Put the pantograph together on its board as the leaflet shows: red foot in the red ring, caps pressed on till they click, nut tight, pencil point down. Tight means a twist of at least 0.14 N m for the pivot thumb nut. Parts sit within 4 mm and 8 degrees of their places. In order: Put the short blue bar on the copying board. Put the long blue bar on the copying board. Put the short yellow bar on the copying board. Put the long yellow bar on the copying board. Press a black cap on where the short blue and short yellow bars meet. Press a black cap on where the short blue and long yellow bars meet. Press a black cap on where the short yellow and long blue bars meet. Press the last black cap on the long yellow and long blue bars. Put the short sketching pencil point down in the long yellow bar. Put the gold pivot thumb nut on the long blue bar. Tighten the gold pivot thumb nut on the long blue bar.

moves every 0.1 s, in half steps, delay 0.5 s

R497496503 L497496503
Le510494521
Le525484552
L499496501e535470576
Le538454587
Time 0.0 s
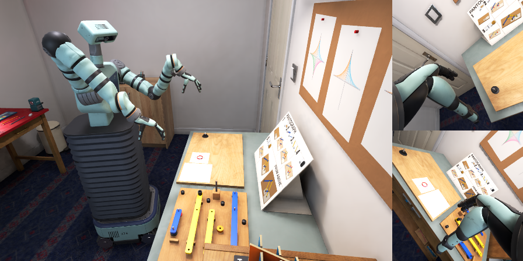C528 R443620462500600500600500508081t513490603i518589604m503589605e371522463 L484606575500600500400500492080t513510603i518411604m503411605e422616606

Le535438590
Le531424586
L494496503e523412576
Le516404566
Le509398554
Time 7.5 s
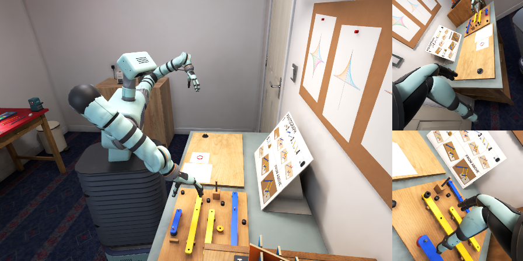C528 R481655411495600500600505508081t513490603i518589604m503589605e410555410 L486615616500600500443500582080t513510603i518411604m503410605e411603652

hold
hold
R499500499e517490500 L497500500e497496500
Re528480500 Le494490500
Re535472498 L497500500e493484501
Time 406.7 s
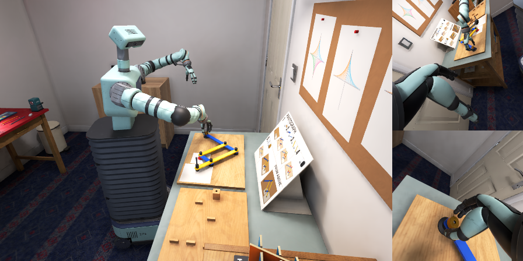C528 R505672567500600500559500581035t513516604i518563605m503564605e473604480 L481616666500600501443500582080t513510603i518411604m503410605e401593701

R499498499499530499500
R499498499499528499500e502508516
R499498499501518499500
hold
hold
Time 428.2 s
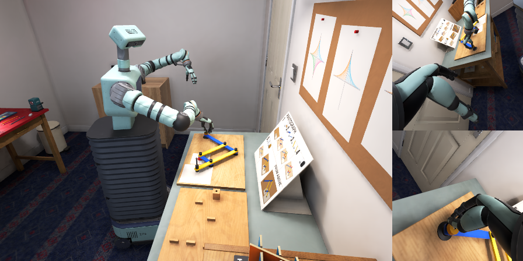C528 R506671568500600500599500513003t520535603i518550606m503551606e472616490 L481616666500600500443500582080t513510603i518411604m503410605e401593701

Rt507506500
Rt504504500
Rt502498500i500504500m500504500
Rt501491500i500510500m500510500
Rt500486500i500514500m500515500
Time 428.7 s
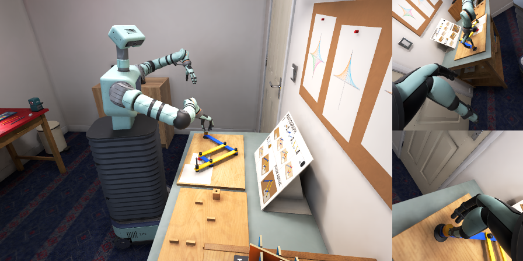C528 R506667568500600500599500513015t506522605i518550606m503550606e473613490 L481616666500600501443500582080t513510603i518411604m503410605e401593701

hold
hold
hold
hold
hold
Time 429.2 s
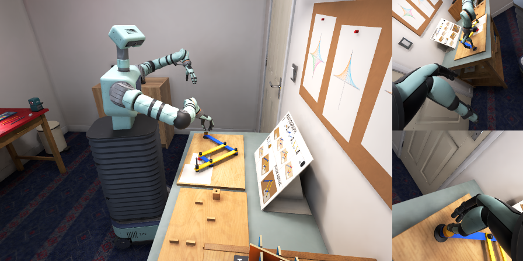C528 R506667568500600500599500513017t513525605i518554606m503554606e473613491 L481616666500600501443500582080t513510603i518411604m503410605e401593701

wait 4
R497496497500488500500
R497496494500474500500
R497498492500468500500
R496498493500466500500
R496496496500468500500
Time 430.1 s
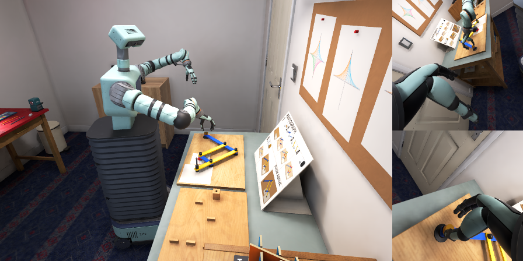C528 R506667568500600500599500513039t512514605i518565606m503566606e473613491 L481616666500600501443500582080t513510603i518411604m503410605e401593701

R496496496500468500500
R496496496501468501500
R496496496501468501500
R496498496501468499500
R496498496501468499500
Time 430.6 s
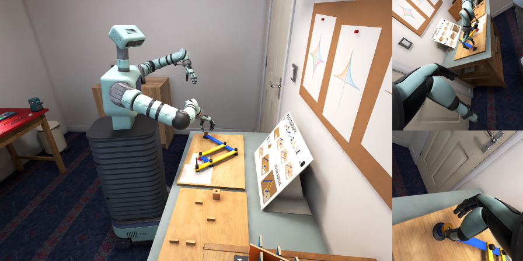C528 R506667567500600499594500535039t512514605i518565606m503566606e472611485 L481616666500600501443500582080t513510603i518411604m503410605e401593701

R496498496501468501500
R496498496501468501500
R494498497500468500500
R496498496500468500500
R496498496500468500500
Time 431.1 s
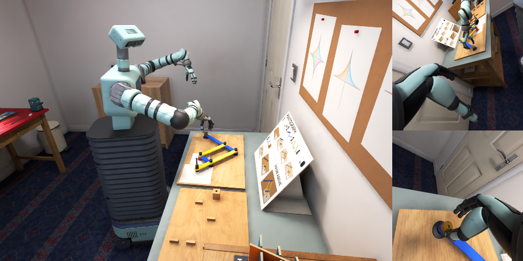C528 R505667567501600500576500565039t512514605i518565606m503566606e471608479 L481616666500600501443500582080t513510603i518411604m503410605e401593701

R496498496500468500500
R496498496500468500500
R497498497500468500500
R497498497500470500500
R497498497500470500500
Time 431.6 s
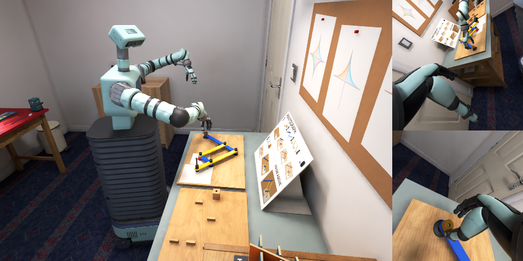C528 R504667566501600500555500583039t512514605i518565606m503566606e472604478 L481616666500600501443500582080t513510603i518411604m503410605e401593701

R499500499500468500500
R499500499500468500500
R499500499500468500500
R500500497500468500500
R499500499500468500500
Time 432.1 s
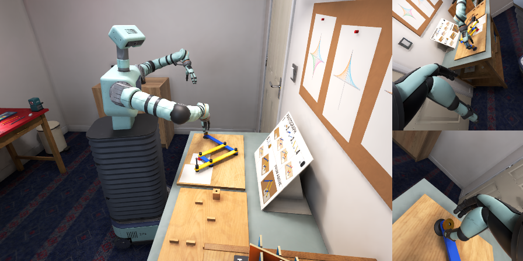C528 R503668566501600500528500596039t512514605i518565606m503566606e473600478 L481616666500600501443500582080t513510603i518411604m503410605e401593701

R497500497500468500500
R497504497500470500500
R499510499500472500500
R500510497500474500500
R499510496500476500500
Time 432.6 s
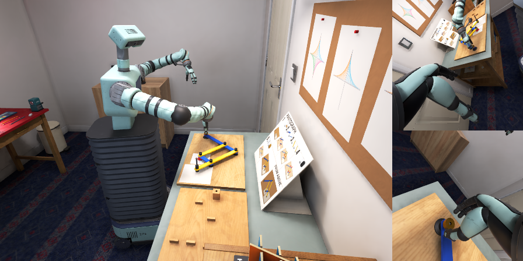C528 R503668566500600500498500600039t512514605i518565606m503566606e473603481 L481616666500600501443500582080t513510603i518411604m503410605e401593701

R497504497500484500500e506502514
hold
hold
hold
R496500496
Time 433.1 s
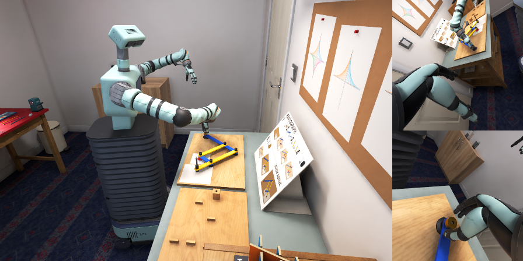C528 R503671565500600500470500595039t512514605i518565606m503566606e474608486 L481616666500600501443500582080t513510603i518411604m503410605e401593701

hold
hold
hold
R497496497t500507500i500494500m500494500
hold
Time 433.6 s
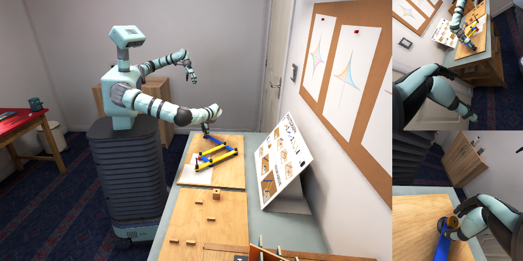C528 R503672565500600500463500593039t512514605i518565606m503566606e474608487 L481616666500600501443500582080t513510603i518411604m503410605e401593701

Rt500506500i500494500m500494500
Rt500505500i500495500m500494500
Rt501510497i499493498m500496498
R499498499t500502500i500497500m500497500
Rt501509498i500495499m500497499
Rt501515496i500491498m500495499
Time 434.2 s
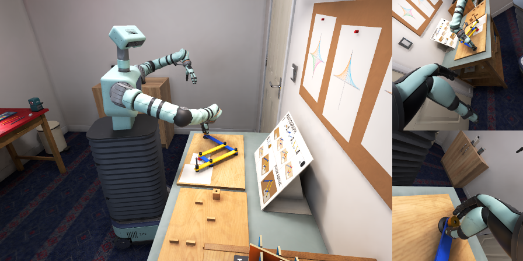C528 R503672565500600500463500593028t513519605i518560606m503561606e474608487 L481616666500600501443500582080t513510603i518411604m503410605e401593701

Ri499491497
Rt500510497i499495498m500498499
Rt499507498i499497499m501499500
Rt499503499i500499500m501500500
R499496501t499502499i500499500m500501500
R496496504i500499500
R494496506t499502500i500500499
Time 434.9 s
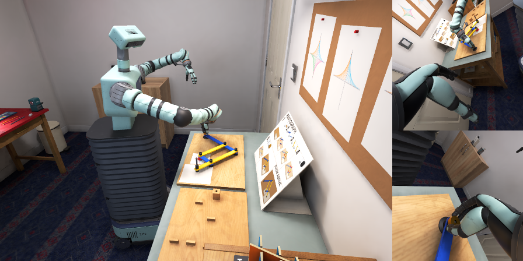C528 R503672565500600500463500593018t514524604i518554605m503554605e474608487 L481616666500600501443500582080t513510603i518411604m503410605e401593701

R494498506t500506499i500499500
R496498507t500503500i500502501
R494498509t500505500
R492498509t499506499i500501500
Rt499509499
Rt499511498
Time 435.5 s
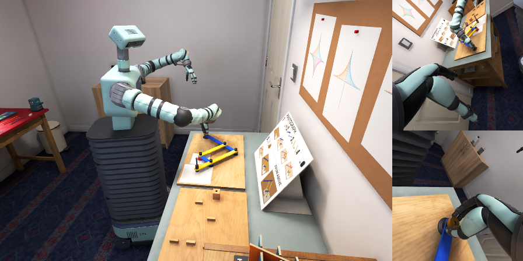C528 R503672566500600500463500593022t513520605i518554605m503555605e474608487 L481616666500600501443500582080t513510603i518411604m503410605e401593701

Rt499513498
Rt499514497
Rt499515497
R496498507t499516496
R496498510t499517496
R496498513t498518496
R497498514t498520495
R496496516t497521495
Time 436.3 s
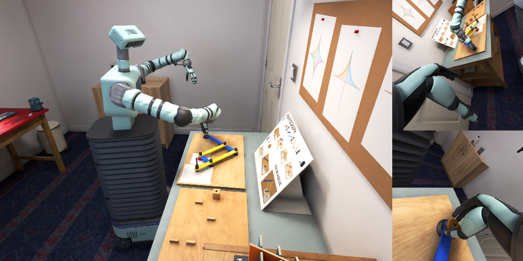C528 R502672566500600500464500593026t513517605i518555605m503555605e474608488 L481616666500600501443499582080t513510603i518411604m503410605e401593701

R496496513t497522494
Rt497524494
Rt497524494
Rt498521494
hold
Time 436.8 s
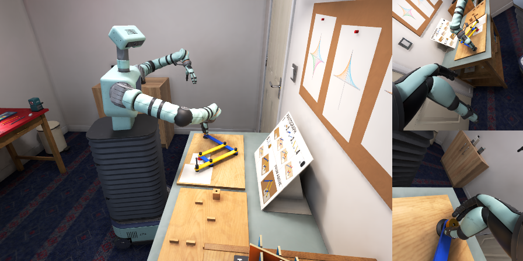C528 R502672567500600500464500593026t514517605i518555605m503555605e475608489 L481616665500600501443499582080t513510603i518411604m503410605e402593701

Rt499514495i500502500m501501500
Rt499507496i500509500m501507500
Rt498500498i500513500m501513500
Rt498498499i500510500m500511500
Rt499497499i500504500m500505500
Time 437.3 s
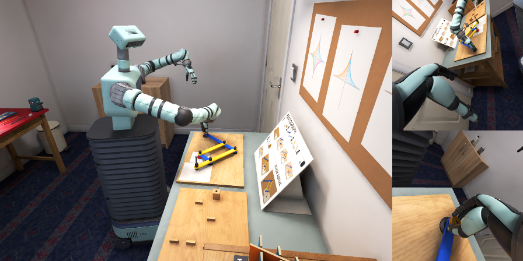C528 R502672568500600500464500593018t512525604i518556605m503557605e475608489 L481616666500600501443500582080t513510603i518411604m503410605e401593701

Rt499496500m499500500
Rt499496500
Rt500495500m500499500
Rt501494501
Rt501495501
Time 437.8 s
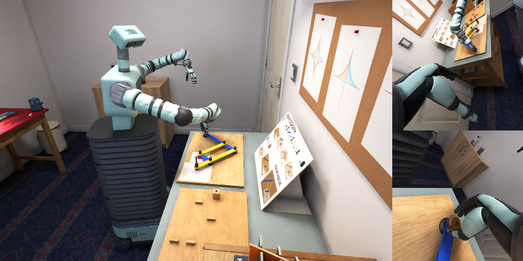C528 R502672569500600500463500593034t512521603i518568605m504569605e475609490 L481616666500600501443500582080t513510603i518411604m503410605e401593701

Rt501496501
hold
hold
hold
R499488499t500495500i500505500m500505500
